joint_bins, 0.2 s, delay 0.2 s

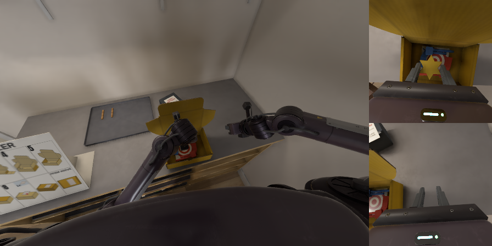R joints 41 91 -64 133 -39 -32 -69, 436 -300 915, 57 5 -82, 9 -100 -1, 30. L joints 9 1 -46 115 -17 -111 -113, 387 -37 909, 29 3 -96, 9 -100 0, 50. Torso joints 740. Base. Head -9 54. Camera 126 -14 1441, 57 -9 -81, -15 -99 0

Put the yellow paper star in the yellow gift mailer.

128 128 128 128 128 128 128 69 128 133 124 114 127 144 134 105 128 128 128 128 128 128
